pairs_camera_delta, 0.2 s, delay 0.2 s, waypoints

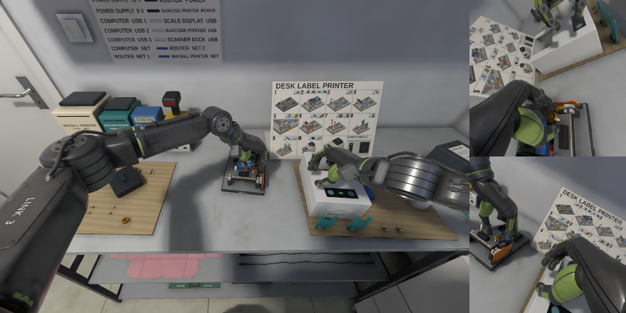R 229 51 540, -26 52 81, -8 -85 52, 29, tips 15 25 125, 23 69 125, 6 69 125, -10 40 66, -22 39 59. L 60 33 645, 2 72 70, -95 24 -22, 21, tips 17 -28 124, 24 -64 126, 7 -64 124, -10 -40 60, -22 -39 54. Base. Head 0 43. Camera 1380, 0 -72 -69

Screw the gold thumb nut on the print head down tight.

R: position x=+1 y=+0 z=+0 rotation rx=+0.0 ry=-0.3 rz=-0.4 thumb thumb_x=+0 thumb_y=+0 thumb_z=+0 index index_x=+0 index_y=+0 index_z=+0 middle middle_x=+0 middle_y=-1 middle_z=+0 ring ring_x=+0 ring_y=+0 ring_z=-1 little little_x=+0 little_y=+0 little_z=+0 | L: position x=+2 y=+1 z=-1 rotation rx=-0.3 ry=-11.7 rz=-11.8 grip=-1 thumb thumb_x=+0 thumb_y=+0 thumb_z=+0 index index_x=+0 index_y=+0 index_z=+0 middle middle_x=+0 middle_y=+0 middle_z=+0 ring ring_x=+0 ring_y=-1 ring_z=-1 little little_x=+1 little_y=+0 little_z=-1 | base forward=+0 left=-1 turn_left=+0.0 | head pan=+0.0 tilt=+0.3
